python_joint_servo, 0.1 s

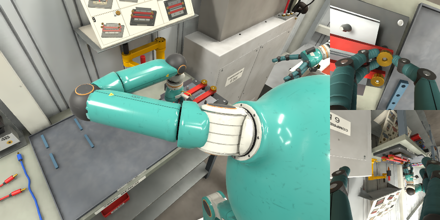R joints 13 59 27 119 110 -80 -138, 397 -283 152, 26 79 -56, -95 31 0, 126, tips 0 -75 146, 12 74 147, -12 74 147. L joints 76 82 -55 136 -94 87 -163, 363 240 73, 1 0 -100, -57 82 0, 20, tips 0 20 146, 12 -18 147, -12 -17 146. Torso joints 413. Base. Camera -146 431 683, 64 -20 -74, -29 -96 0
right.servo_j([0.233, 1.022, 0.475, 2.085, 1.927, -1.399, -2.401])
right.gripper.move(0.126)
right.move_thumb(0.000, -0.075, 0.146)
right.move_index(0.012, 0.074, 0.147)
right.move_middle(-0.012, 0.074, 0.147)
left.servo_j([1.334, 1.432, -0.954, 2.369, -1.635, 1.516, -2.842])
left.gripper.move(0.020)
left.move_thumb(0.000, 0.020, 0.146)
left.move_index(0.012, -0.018, 0.147)
left.move_middle(-0.012, -0.017, 0.146)
torso.move(0.413)
base.move(0.000, 0.000, 0.000)

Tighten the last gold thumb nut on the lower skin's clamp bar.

right.servo_j([0.233, 1.022, 0.475, 2.083, 1.927, -1.400, -2.402])
left.servo_j([1.331, 1.431, -0.953, 2.366, -1.635, 1.509, -2.846])
left.gripper.move(0.007)
left.move_thumb(0.000, 0.019, 0.145)
left.move_index(0.012, -0.016, 0.146)
left.move_middle(-0.012, -0.016, 0.146)
